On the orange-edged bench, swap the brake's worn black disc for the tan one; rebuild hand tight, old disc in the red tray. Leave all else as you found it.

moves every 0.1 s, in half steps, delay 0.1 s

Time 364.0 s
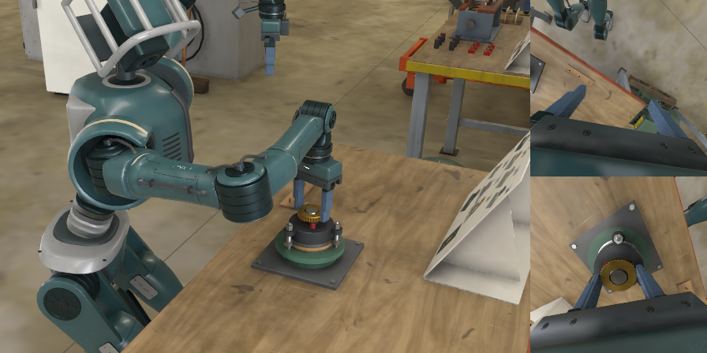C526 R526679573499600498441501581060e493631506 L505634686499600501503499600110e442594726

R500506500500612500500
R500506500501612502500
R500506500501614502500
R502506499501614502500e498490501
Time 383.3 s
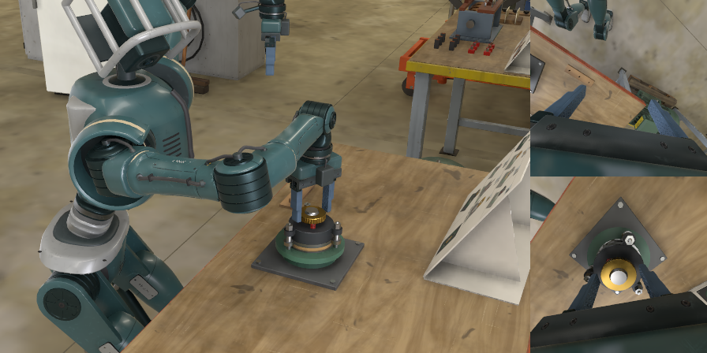C526 R527679573498600500567501574070e492627506 L505634686499600501503499600110e442594726

R500500500500384500500
R500502500500410500500e501502502
R499502498500458500500
R499500498
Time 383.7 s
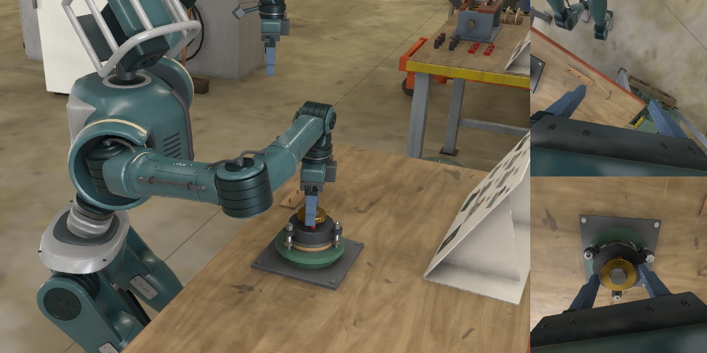C526 R526680573498600499511501599070e493628506 L505634686499600501503499600110e442594726

hold
R501500502500500500500
hold
R500500500
hold
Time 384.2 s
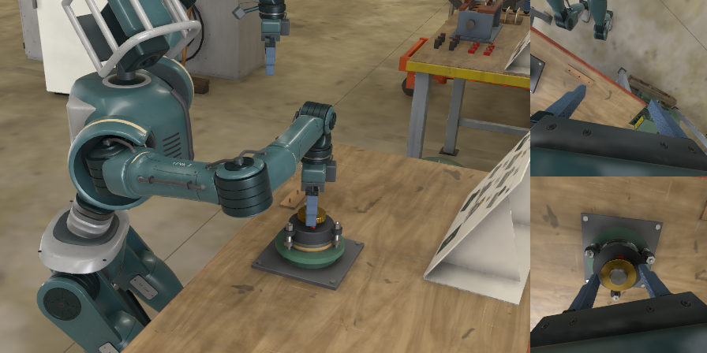C526 R526680573498600499511501599070e493628506 L505634686499600501503499600110e442594726

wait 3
R500502500500500500460
R500502500500500500460
R500500500500500500460
R500500500500500500490
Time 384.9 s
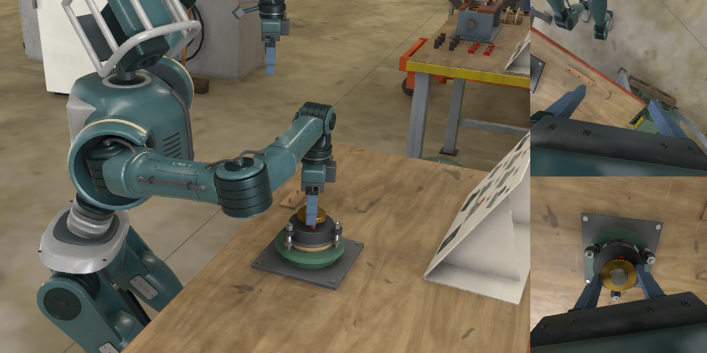C526 R526680573498600499511501599059e493629506 L505634686499600501503499600110e442594726

R500500500500500500490
R500500500500500500490
R500500500500526500500
R502502499500570500500
R502502499500600500500
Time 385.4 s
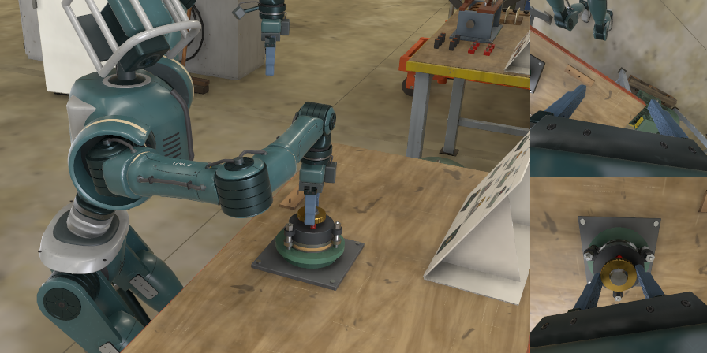C526 R527680573498600500526501597059e493628506 L505634686499600501503499600110e442594726

R500502500500608500500
R500502500500610500500e497488500
R500502500500610500500
R500502500500610500500
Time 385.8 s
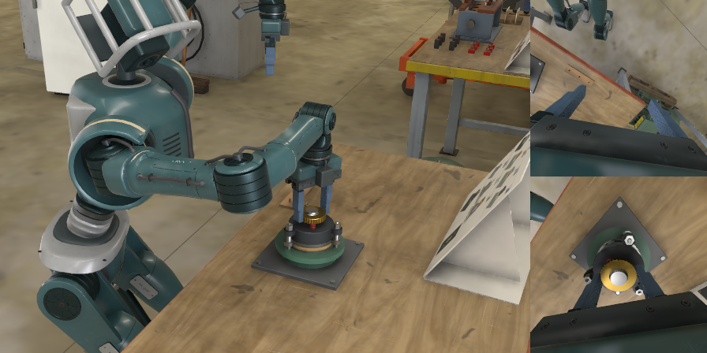C526 R527680573498600501588501547059e492627506 L505634686499600501503499600110e442594726

R500502500500610500500
R500502500500610500500e497488500
R499502498501610502500
R499502498500610500500
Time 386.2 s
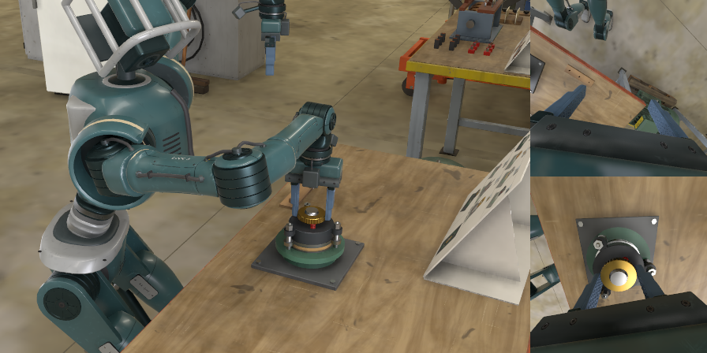C526 R527680573500600502594501466059e492625506 L505634686499600501503499600110e442594726

R499502498500612500500e497486503
R499502498500610500500
R499502498498610501500
R500502500500610503500e498484504
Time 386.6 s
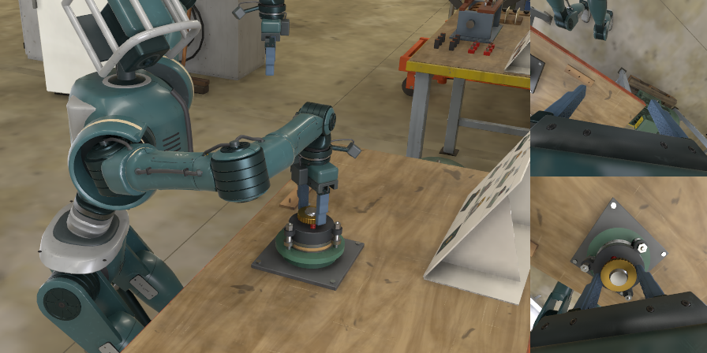C526 R527680573502600502527501404059e491621507 L505634686499600501503499600110e442594726

R500502500501610502500
R500502500500610500500
R500500500500612500490
R500500500500588500490e495484504
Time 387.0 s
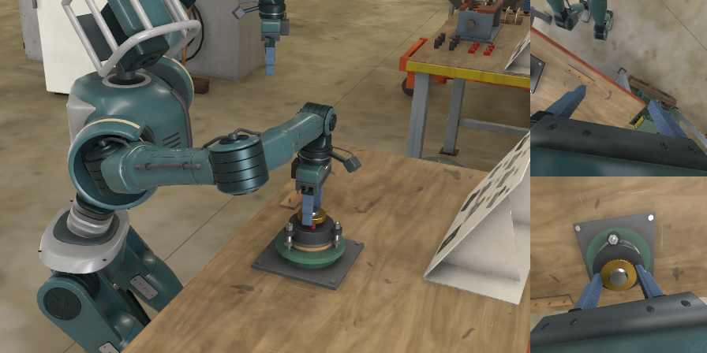C526 R526680573502600500448502415060e490618507 L505634686499600501503499600110e442594726

R502500499500544500490
R500500500500514500490
R500500500500504500490
hold
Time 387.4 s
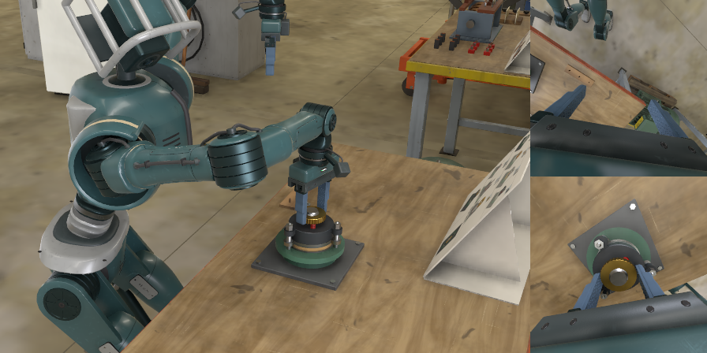C526 R526680573502600500432502426059e490617508 L505634686499600501503499600110e442594726

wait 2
R500500500500534500500
R500498500500568500500
R500500500500580500490
R500500500500578500490
